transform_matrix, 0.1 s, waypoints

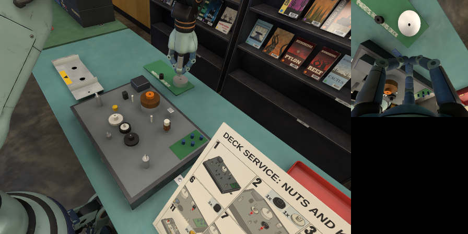R 552 89 910, 0 0 -100, 14 -99 0, 0, tips 0 -10 143, 6 3 143, -7 3 143. Base. Camera 138 -286 1295, 49 45 -75, 72 -69 6
matrix: 0.991 0.137 0.000 0.552 0.137 -0.991 0.001 0.089 0.000 -0.001 -1.000 0.910; gripper: 0.000; thumb: 0.000 -0.010 0.143; index: 0.006 0.003 0.143; middle: -0.007 0.003 0.143
base: 0.000 0.000 0.000

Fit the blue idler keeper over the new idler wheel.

matrix: 0.987 0.163 0.005 0.551 0.163 -0.987 -0.005 0.087 0.004 0.006 -1.000 0.909; gripper: 0.025; thumb: 0.000 -0.019 0.147; index: 0.016 0.010 0.146; middle: -0.016 0.009 0.146
